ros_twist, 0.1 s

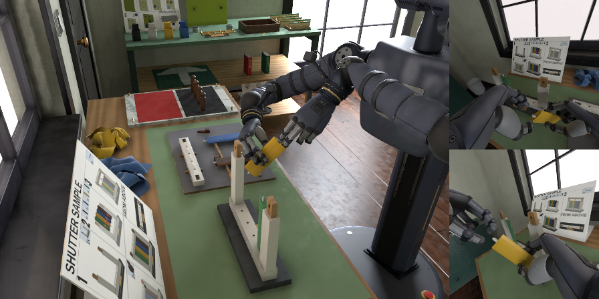R 494 -109 146, -9 82 -57, 96 23 18, 5, tips 17 40 122, 24 59 125, 6 60 124, -10 43 56, -22 42 51. L 471 -53 236, 21 -42 -88, -90 -44 0, 27, tips 15 -26 124, 24 -68 126, 6 -68 125, -10 -40 66, -21 -39 59. Base. Camera 1043 583 718, -44 -73 -52, -86 52 0

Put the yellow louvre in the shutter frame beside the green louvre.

right_twist: {linear: {x: 0.000, y: 0.000, z: 0.000}, angular: {x: 0.00, y: 0.00, z: 0.00}}
right_gripper: {position: 0.000}
right_thumb: {thumb_x: 0.000, thumb_y: 0.000, thumb_z: 0.000}
right_index: {index_x: 0.000, index_y: 0.000, index_z: 0.000}
right_middle: {middle_x: 0.000, middle_y: 0.000, middle_z: 0.000}
right_ring: {ring_x: 0.000, ring_y: 0.000, ring_z: 0.000}
right_little: {little_x: 0.000, little_y: 0.000, little_z: 0.000}
left_twist: {linear: {x: 0.001, y: -0.011, z: -0.011}, angular: {x: 0.00, y: 0.00, z: 0.05}}
left_gripper: {position: 0.027}
left_thumb: {thumb_x: 0.000, thumb_y: 0.000, thumb_z: 0.000}
left_index: {index_x: 0.000, index_y: 0.000, index_z: 0.000}
left_middle: {middle_x: 0.000, middle_y: 0.000, middle_z: 0.000}
left_ring: {ring_x: 0.000, ring_y: 0.000, ring_z: 0.000}
left_little: {little_x: 0.000, little_y: 0.000, little_z: 0.000}
cmd_vel: {linear: {x: 0.000, y: 0.000}, angular: {z: 0.00}}
